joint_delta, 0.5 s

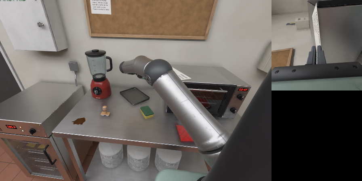R joints -51 52 -23 63 -57 99 23, 611 208 278, 26 -95 -17, -5 17 -98, 4. Torso joints 552. Base. Camera -162 269 579, 86 10 -51, 12 -99 1

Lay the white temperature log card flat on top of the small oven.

R574409553496611445440496
